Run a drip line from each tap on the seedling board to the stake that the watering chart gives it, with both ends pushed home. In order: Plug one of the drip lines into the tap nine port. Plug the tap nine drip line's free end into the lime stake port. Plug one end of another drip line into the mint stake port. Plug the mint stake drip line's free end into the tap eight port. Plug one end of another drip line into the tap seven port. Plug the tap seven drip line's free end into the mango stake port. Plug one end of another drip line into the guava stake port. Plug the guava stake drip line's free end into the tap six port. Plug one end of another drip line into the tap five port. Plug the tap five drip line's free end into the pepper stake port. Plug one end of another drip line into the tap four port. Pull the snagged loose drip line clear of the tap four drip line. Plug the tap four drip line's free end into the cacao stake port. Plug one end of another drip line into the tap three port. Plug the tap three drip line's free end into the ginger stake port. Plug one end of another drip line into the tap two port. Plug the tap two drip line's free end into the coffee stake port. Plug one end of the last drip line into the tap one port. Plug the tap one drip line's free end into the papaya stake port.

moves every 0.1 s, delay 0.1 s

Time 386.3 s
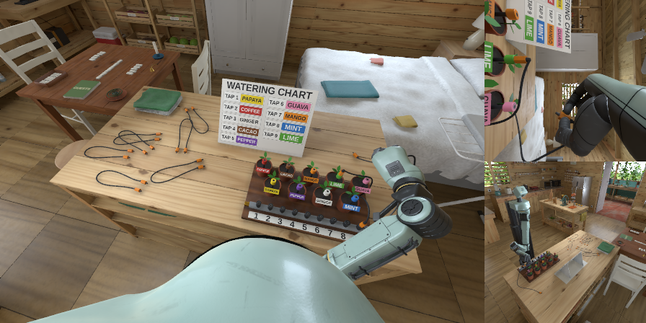C553 R618626344569552550459471586001t523541629i525568631m508554575r486552567e536659260

R486509485499494489500t500507497i501492495
R486509485499494489500t500506497i501493496
R486509486499494489500t501507497
R486510486499494490500t501508496i502491495
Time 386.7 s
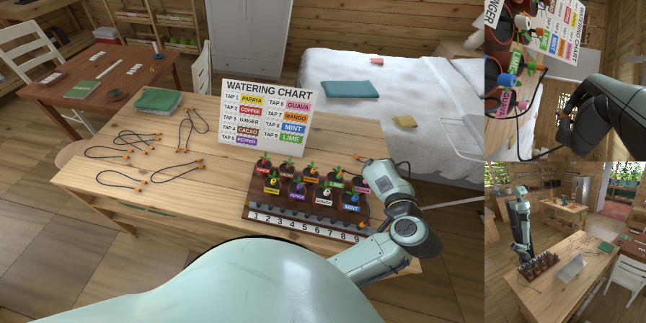C553 R611629337572540556446481582001t523541629i524568631m508554575r486552567e528663254

R485512487500493490500t501509496i502490494
R484514488500493489500t501508497i502491495
R484517489501493490500t501509496i502490494
R484519490501493491500t501508496i502491495
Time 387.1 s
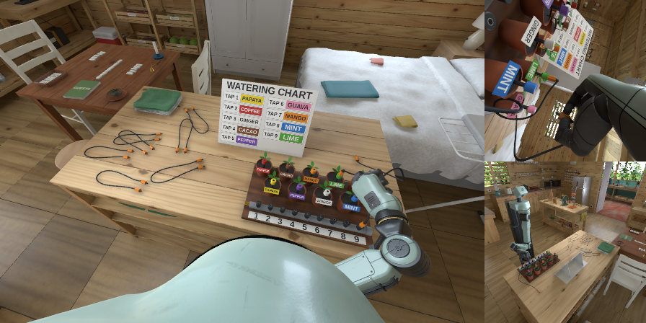C553 R604634332572528564436491576001t523541629i524568631m508554575r486552567e518666249

R487520493501495493500t501509496i502490494
R490518496500497495500t500506497i501494496
R494514497500498497500t500505498
R496509498500498498500
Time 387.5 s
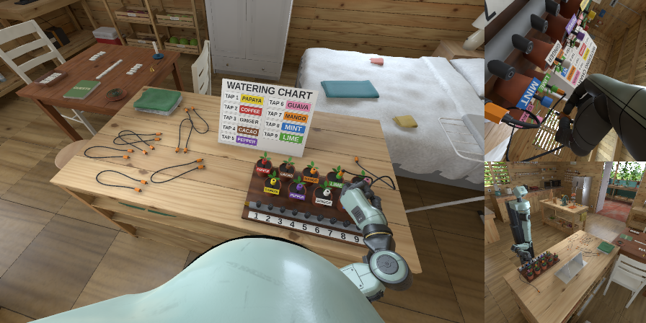C553 R598642329569519569430498571001t523541629i525568631m508554575r486552567e509667245

R498505499i501494497
hold
hold
hold
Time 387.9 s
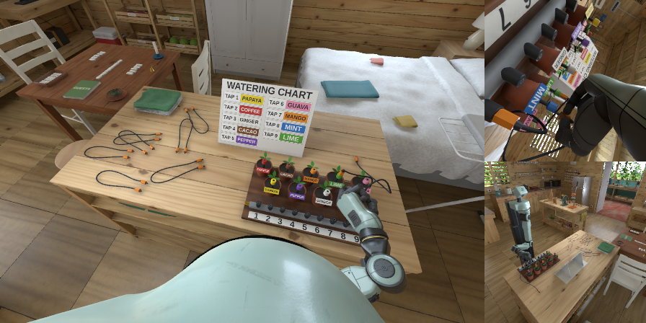C553 R597645328568518571428499570001t523541629i525568631m508554575r486552567e507667245

hold
hold
hold
R499499500
R498500500
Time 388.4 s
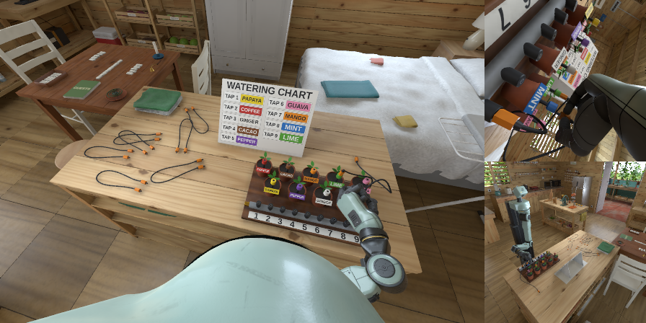C553 R597645328568518571428499570001t523541629i525568631m508554575r486552567e507667245

R497501500
R497500500
R498500500
R498500500
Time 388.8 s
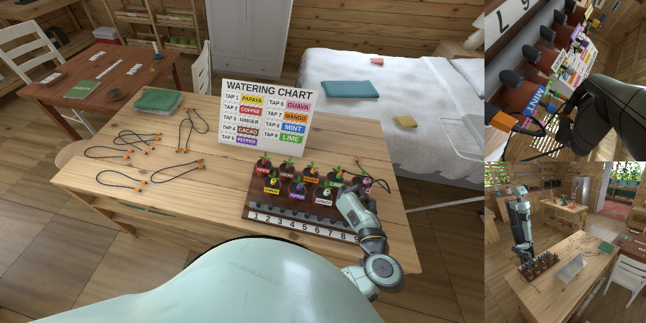C553 R596645328568518571428499570001t523541629i525568631m508554575r486552567e506667244

hold
hold
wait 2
R500501500
R500502500
